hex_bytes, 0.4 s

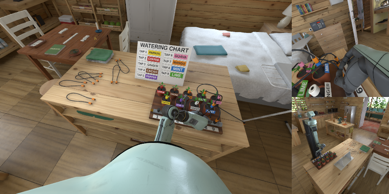R 352 644 345, 59 61 54, 68 -1 -74, 0, tips 25 43 130, 26 65 132, 8 54 76, -13 51 67. Base. Camera 1548, 0 79 61, 100 0 0

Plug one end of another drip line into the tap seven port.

7E2803827800800800FFF800800800800800800800800800800800800800800800
